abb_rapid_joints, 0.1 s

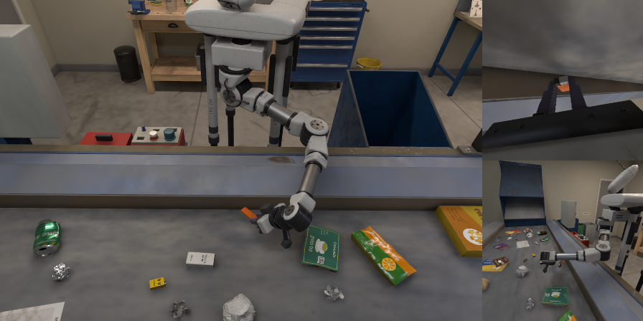R joints -74 82 95 80 56 102 113, 650 190 905, -37 -60 -71, 85 -53 0, 23. Torso joints 679. Base. Camera 1294 300 1756, -72 -19 -67, -26 96 1
MoveAbsJ [-73.6,82.4,95.3,79.9,55.6,102.4,112.5], vmax, fine, tool0;
g_MoveTo 22.8;
Set_torso [678.9];
Set_base [0.0,0.0,0.0];

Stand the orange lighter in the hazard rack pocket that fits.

MoveAbsJ [-76.8,85.3,93.5,86.8,55.0,97.3,104.1], vmax, fine, tool0;
g_MoveTo 0.0;
Set_torso [680.6];
